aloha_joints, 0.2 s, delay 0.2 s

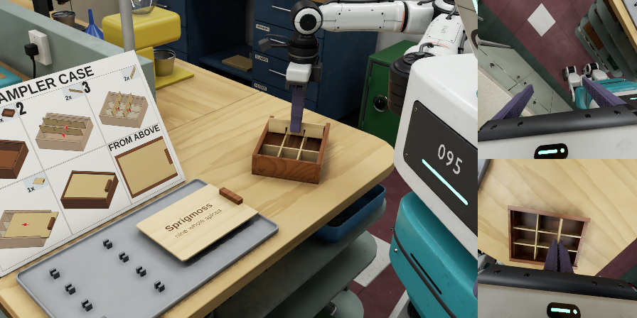R joints 82 135 -82 123 96 -89 16, 138 -556 70, 1 0 -100, -47 -89 0, 3. L joints 8 129 37 117 -33 103 -135, 248 278 331, 0 0 -100, 0 -100 0, 128. Torso joints 355. Base. Camera 526 456 638, -20 -83 -53, -97 23 1
[0.144, 2.255, 0.641, 2.041, -0.574, 1.801, -2.357, 1.00, 1.433, 2.359, -1.425, 2.147, 1.676, -1.549, 0.278, 0.02, 0.355, 0.000, 0.000, 0.000]

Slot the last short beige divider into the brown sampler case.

[0.143, 2.255, 0.641, 2.040, -0.574, 1.801, -2.357, 1.00, 1.432, 2.351, -1.439, 2.142, 1.669, -1.537, 0.279, 0.00, 0.355, 0.000, 0.000, 0.000]
